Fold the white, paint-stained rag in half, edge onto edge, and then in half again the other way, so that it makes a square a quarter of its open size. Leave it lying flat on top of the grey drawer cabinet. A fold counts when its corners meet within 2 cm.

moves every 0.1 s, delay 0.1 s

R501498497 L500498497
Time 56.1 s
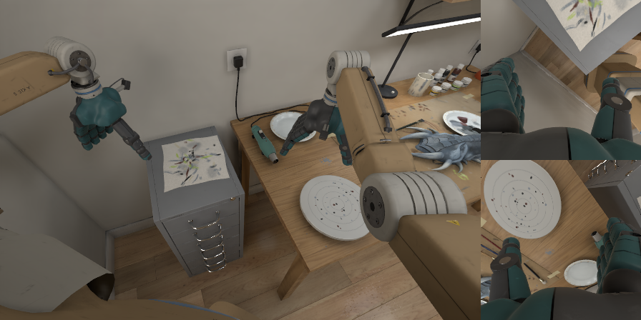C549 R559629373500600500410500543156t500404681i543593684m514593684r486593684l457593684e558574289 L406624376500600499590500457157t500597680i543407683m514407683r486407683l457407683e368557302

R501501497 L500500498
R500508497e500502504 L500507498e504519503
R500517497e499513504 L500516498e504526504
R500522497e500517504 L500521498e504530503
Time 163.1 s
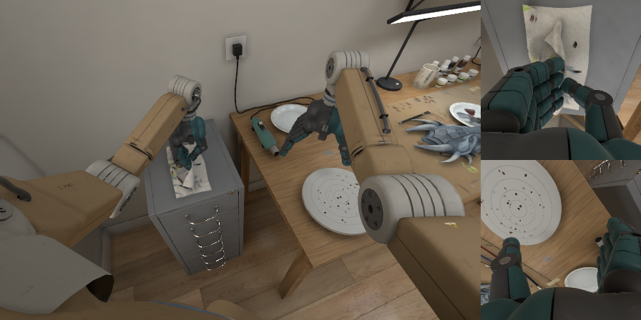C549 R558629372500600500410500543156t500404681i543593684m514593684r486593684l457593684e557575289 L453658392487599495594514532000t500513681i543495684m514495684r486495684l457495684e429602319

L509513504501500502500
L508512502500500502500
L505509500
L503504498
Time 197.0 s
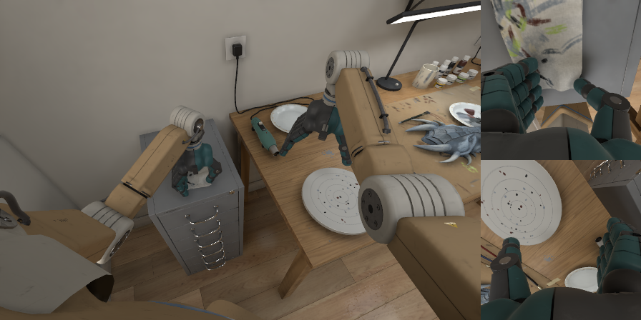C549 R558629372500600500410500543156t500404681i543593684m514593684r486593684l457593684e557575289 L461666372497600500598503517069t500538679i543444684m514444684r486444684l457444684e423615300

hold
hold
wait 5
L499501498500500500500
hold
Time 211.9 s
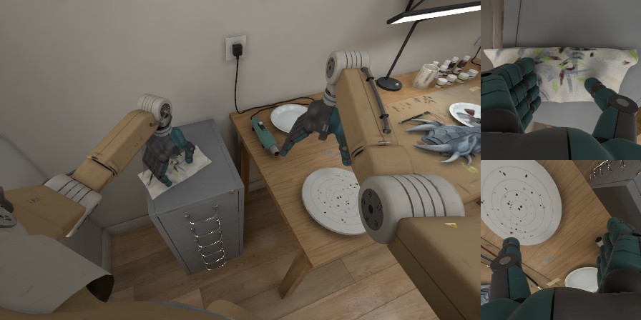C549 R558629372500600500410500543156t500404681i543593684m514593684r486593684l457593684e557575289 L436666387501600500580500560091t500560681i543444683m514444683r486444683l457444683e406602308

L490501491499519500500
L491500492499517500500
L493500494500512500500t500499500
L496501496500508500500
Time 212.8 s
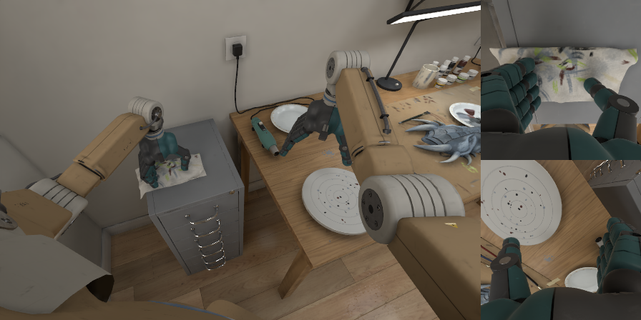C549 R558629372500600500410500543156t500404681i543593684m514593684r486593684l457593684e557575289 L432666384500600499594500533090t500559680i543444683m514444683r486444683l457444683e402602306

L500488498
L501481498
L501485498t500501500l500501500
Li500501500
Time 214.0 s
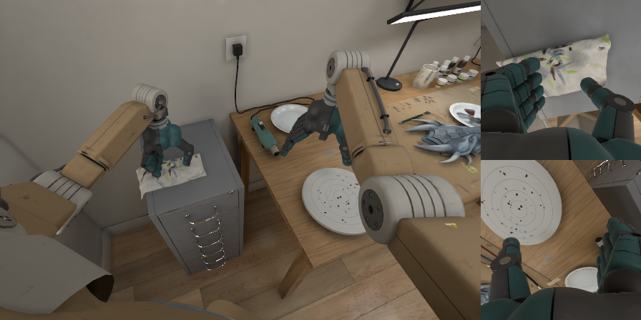C549 R558629372500600500410500543156t500404681i543593684m514593684r486593684l457593684e557575289 L438657387499600499600501500068t500550681i543457684m514457684r486457684l457457684e407600311

L517498508501524500500t500495500i500505500m500505500r500505500l500505500
L516498507501522500500t500494500i500504500m500504500r500504500l500504500
L513498505500518501500t500496499i500502500m500502500r500502500l500502500
L510499504500513501500t500489497i500504499m500504499r500504499l500504499
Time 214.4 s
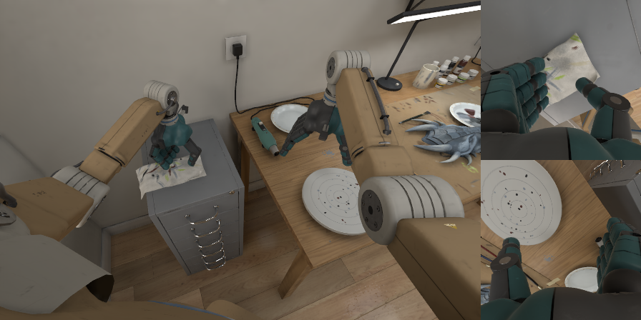C549 R558629372500600500410500543156t500404681i543593684m514593684r486593684l457593684e557575289 L445658391500600500594500465054t500542681i543463684m514463684r486463684l457463684e414601314

L505499501501507500500t500497499i500501500m500501500r500501500l500501500
Lt500500501
Lt500502501
hold
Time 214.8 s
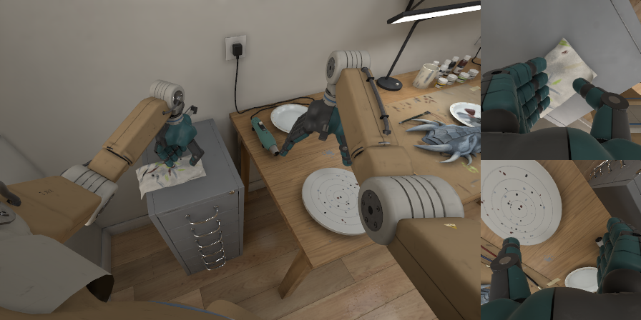C549 R558629371500600500410500543156t500404681i543593684m514593684r486593684l457593684e557575289 L447658392499600501590501456048t500538680i543464683m514464683r486464683l457464683e415602314

L501500499t500501500
L501513496
L501525492
L500519493499499500500
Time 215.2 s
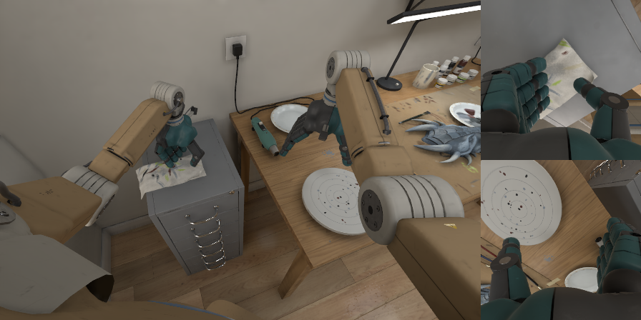C549 R558629372500600500410500543156t500404681i543593684m514593684r486593684l457593684e557575289 L447662391499600500590501456049t500539680i543464684m514464684r486464684l457464684e417604313

L500505497
hold
L500498498501500500500
hold
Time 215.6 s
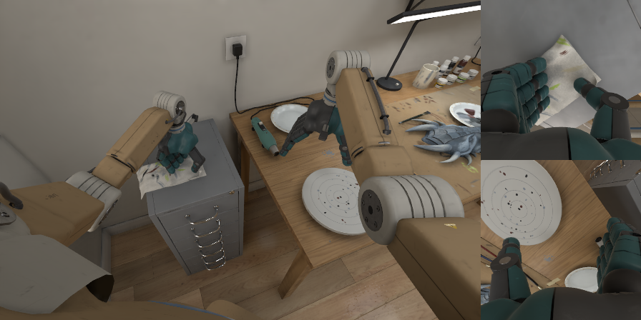C549 R558629372500600500410500543156t500404681i543593684m514593684r486593684l457593684e557575289 L447666390499600500590500457049t500539680i543464684m514464684r486464684l457464684e417604312

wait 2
L500499499
L500500499
L501501498
L500502498500500500500
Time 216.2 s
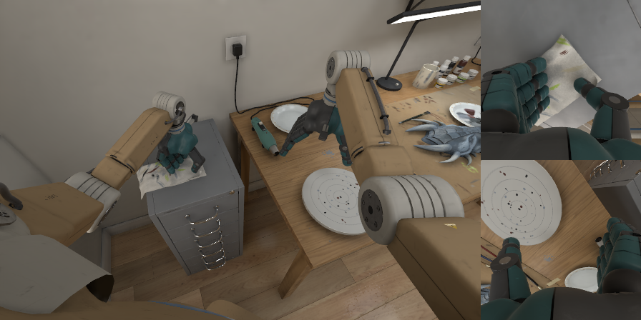C549 R558629372500600500410500543156t500404681i543593684m514593684r486593684l457593684e557575289 L447666390500600500590500457049t500539680i543464684m514464684r486464684l457464684e417604312

hold
L500501499
hold
hold
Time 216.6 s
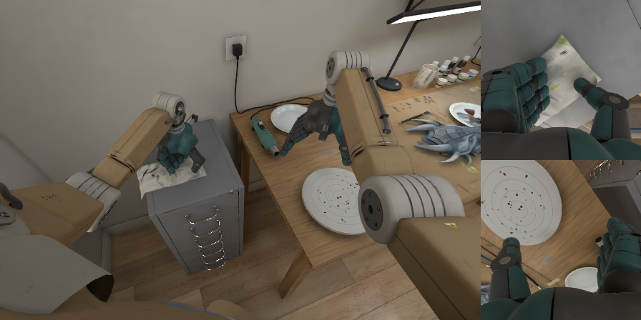C549 R558629372500600500410500543156t500404681i543593684m514593684r486593684l457593684e557575289 L447666390500600500590500457049t500539680i543464684m514464684r486464684l457464684e417604313

Lt500504500
Lt500526501
hold
Lt500526500
Lt500518499
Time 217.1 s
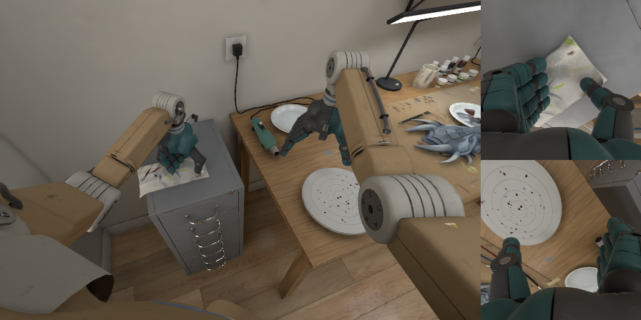C549 R558629372500600500410500543156t500404681i543593684m514593684r486593684l457593684e557575289 L447666390500600500590500457067t500557681i543464684m514464684r486464684l457464684e417604313

Lt500513499
hold
hold
hold
hold
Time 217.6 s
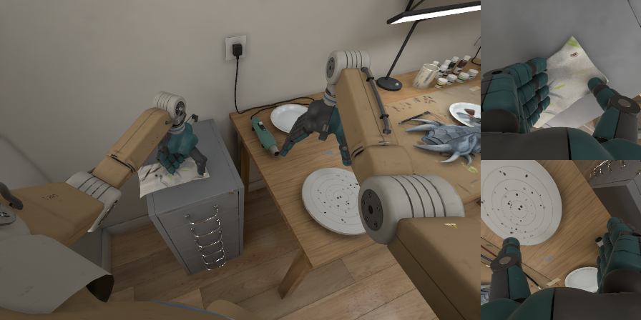C549 R558629372500600500410500543156t500404681i543593684m514593684r486593684l457593684e557575289 L447666390499600500590501457077t500567680i543465683m514465683r486465683l457465683e417604312

Lt500510500
hold
Lt500510500
Lt500510500
Lt500510500
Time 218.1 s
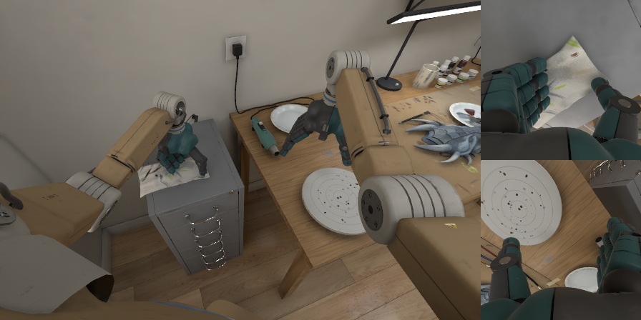C549 R558629372500600500410500543156t500404681i543593684m514593684r486593684l457593684e557575289 L447666390499600500590501457086t500576681i543465683m514465683r486465683l457465683e417604312

Lt500510499
hold
hold
hold
L501496498
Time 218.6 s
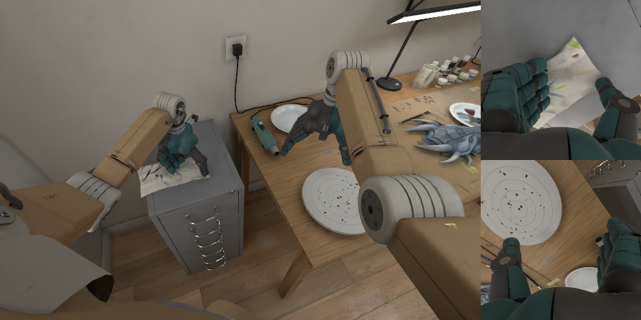C549 R558629372500600500410500543156t500404681i543593684m514593684r486593684l457593684e557575289 L447666390499600500590501457092t500582681i543465683m514465683r486465683l457465683e417604312

L501491498
hold
L500495499
hold
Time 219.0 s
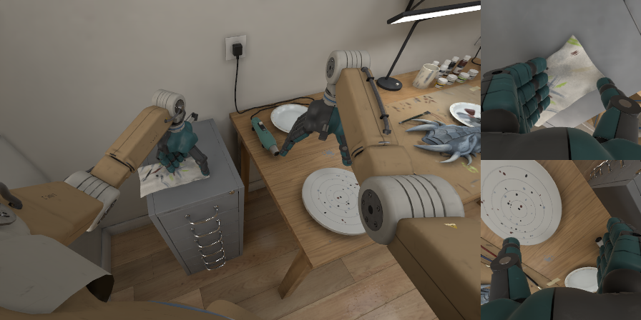C549 R558629372500600500410500543156t500404681i543593684m514593684r486593684l457593684e557575289 L447664390500600500590500457095t500585680i543465684m514465684r486465684l457465684e416604312

Lt500501500
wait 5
L501501497500500501500
L502503497501500501500
L502503497501500501500
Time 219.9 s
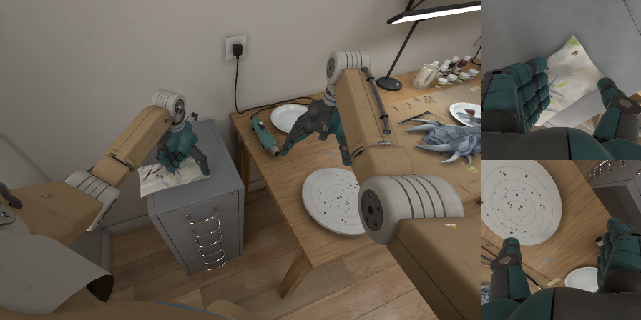C549 R558629372500600500410500543156t500404681i543593684m514593684r486593684l457593684e557575289 L447665390499600500590501457096t500586680i543465684m514465684r486465684l457465684e417604312

L502502498501500501500
hold
L500499498500500501500
hold
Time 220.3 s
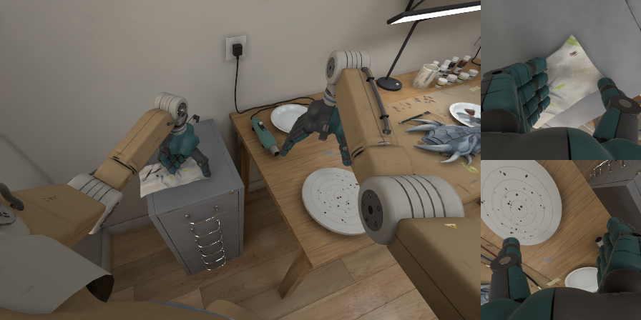C549 R558629372500600500410500543156t500404681i543593684m514593684r486593684l457593684e557575289 L448666390498600501590502457096t500586680i543465684m514465684r486465684l457465684e418605312

hold
L500500498
L500501498
hold
L500502498
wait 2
